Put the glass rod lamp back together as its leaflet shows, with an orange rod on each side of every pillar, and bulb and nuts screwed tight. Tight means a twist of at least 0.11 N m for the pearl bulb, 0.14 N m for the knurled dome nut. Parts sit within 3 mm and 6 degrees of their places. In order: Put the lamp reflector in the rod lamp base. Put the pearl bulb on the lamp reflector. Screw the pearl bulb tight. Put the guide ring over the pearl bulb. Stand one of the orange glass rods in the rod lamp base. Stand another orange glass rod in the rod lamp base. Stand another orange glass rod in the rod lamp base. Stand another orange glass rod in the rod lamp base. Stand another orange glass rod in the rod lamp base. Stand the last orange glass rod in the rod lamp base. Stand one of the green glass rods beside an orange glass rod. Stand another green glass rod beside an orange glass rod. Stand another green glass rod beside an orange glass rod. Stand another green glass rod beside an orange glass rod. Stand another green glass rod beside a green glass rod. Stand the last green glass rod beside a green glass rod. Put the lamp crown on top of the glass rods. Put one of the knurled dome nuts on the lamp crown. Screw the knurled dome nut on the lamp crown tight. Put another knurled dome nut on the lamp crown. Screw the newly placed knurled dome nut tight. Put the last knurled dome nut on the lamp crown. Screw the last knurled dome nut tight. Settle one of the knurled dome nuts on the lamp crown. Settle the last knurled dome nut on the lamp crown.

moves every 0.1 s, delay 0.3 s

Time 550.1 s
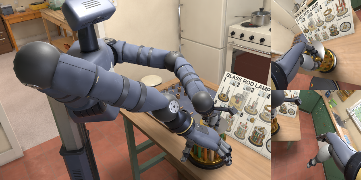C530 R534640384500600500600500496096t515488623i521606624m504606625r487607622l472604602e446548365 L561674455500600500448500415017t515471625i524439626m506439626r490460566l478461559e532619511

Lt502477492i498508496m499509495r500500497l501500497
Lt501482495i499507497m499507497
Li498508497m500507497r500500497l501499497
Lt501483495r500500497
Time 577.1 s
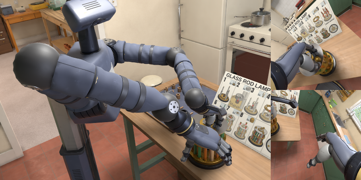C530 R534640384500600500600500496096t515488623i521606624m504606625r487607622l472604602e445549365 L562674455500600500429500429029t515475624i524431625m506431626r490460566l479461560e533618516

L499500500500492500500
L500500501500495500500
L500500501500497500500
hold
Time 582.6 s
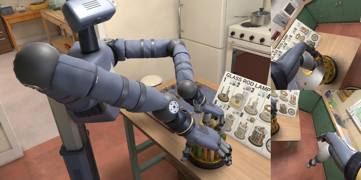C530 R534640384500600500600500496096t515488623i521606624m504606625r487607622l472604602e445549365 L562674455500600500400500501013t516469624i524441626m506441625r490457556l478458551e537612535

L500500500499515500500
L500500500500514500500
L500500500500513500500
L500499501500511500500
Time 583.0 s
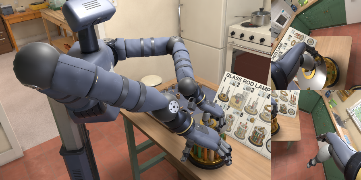C530 R534640384500600500600500496096t515488623i521606624m504606625r487607622l472604602e445549365 L562674455500600500403500526013t516469624i524441625m506441625r490457556l478458551e536611542

L499499501500509500500
L499499500500507500500
L500499501500505500500
hold
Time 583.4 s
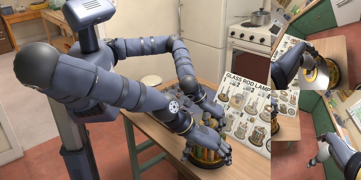C530 R534640384500600500600500496096t515488623i521606624m504606625r487607622l472604602e445549365 L562674455500600500409500541013t516469624i524441626m506441625r490457556l478458551e536610545

hold
hold
hold
hold
L500499500500502500500
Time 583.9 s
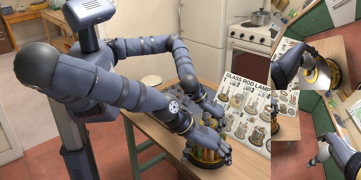C530 R534640384500600500600500496096t515488623i521606624m504606625r487607622l472604602e445549365 L562674455500600500411500546013t516469624i524441626m506441625r490457556l478458551e536610546

L500499500500504500500
L500499501499507500500
L500499501499509500500t500477492i497512495m499510496
L500499500500511500500
L500499500500513500500
L500499500500515500500
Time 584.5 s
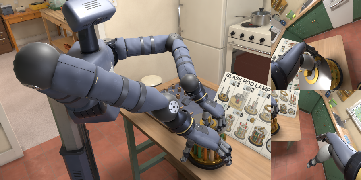C530 R534640384500600500600500496096t515488623i521606624m504606625r487607622l472604602e445549365 L562674455500600500415501553013t516469624i524441626m506441625r490457556l478458551e536610548

L500499500500515500500
L500499500500515500500
L500499500500515500500
L500499500500515500500
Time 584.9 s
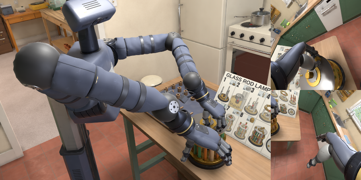C530 R534640384500600500600500496096t515488623i521606624m504606625r487607622l472604602e445549365 L562674455500600500428500569013t516469624i524441625m505441625r490457556l478458551e535609551

L500499500499515500500
L499499500499514501500
L499499500500513501500
L499499500500511500500
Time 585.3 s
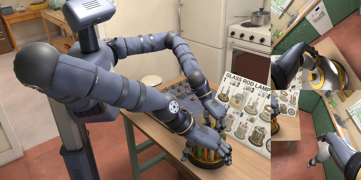C530 R534640384500600500600500496096t515488623i521606624m504606625r487607622l472604602e445549365 L562674455501600500445500584013t515469624i524441625m505441625r490457556l478458551e535608553

L500499500500509500500
L500499500500507500500
L500499500500505500500
hold
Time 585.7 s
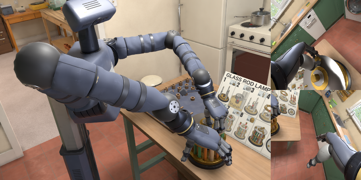C530 R534640384500600500600500496096t515488623i521606624m504606625r487607622l472604602e445549365 L562674455500600500461500592013t515469624i524441625m505441625r490457556l478458551e535608553

hold
hold
Lt500488497i499506498m500505498
Lt501500500i500500501m500501500
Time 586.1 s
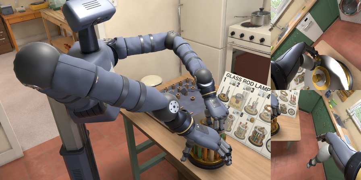C530 R534640384500600500600500496096t515488623i521606624m504606625r487607622l472604602e445549365 L562674455500600500467500594013t515469624i524441625m505441625r490457556l478458551e535608553

Lt500501500i500498500m500499500
Lt500502500i500497500m500497500
Lt500503499i500496499m500496499
Lt500506500i500492500m500492500r500501502l500501501
Lr501503503l501503503
Lt499502500m501495500r500502506l500501504
Li500499500m501498500r500501504l500501503
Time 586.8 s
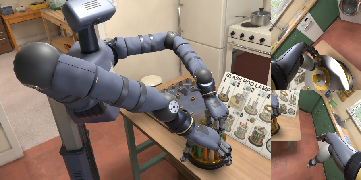C530 R534640384500600500600500496096t515488623i521606624m504606625r487607622l472604602e445549365 L562674455500600500467500594020t516472624i524437625m505437625r490457556l478458551e535608553

Lr500500503l500499504
Lr500500502l501501504
Lr500500502l501501504
Lr500500502
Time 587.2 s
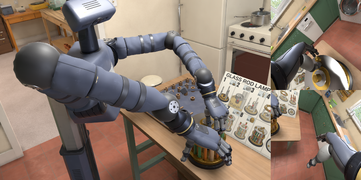C530 R534640384500600500600500496096t515488623i521606624m504606625r487607622l472604602e445549365 L562674455500600500467500594029t515476624i524431626m506431625r490460561l478460555e535608553

Lr500500502
Lr500500502
L500500501500499500500r500500502
L500499501500497500500
L500499501500494500500
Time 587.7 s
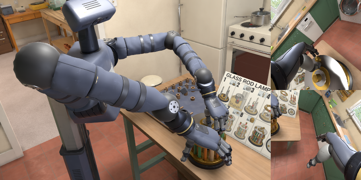C530 R534640384500600500600500496096t515488623i521606624m504606625r487607622l472604602e445549365 L562674455500600500467500594029t515475624i524431626m506431625r490460565l479461559e535608553

L499500500500490500500
L499500500500488500500
L499500500500486500500
L500500501500483500500
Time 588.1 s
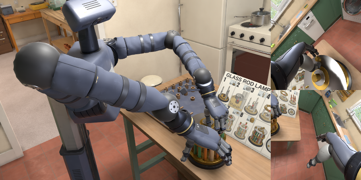C530 R534640384500600500600500496096t515488623i521606624m504606625r487607622l472604602e445549365 L562674455500600500458500591029t515475624i524431626m506431625r490460566l479461559e535607553

L500500500500482500500
L500500499500482500500
L500500499500483500500
L500499500500483500500
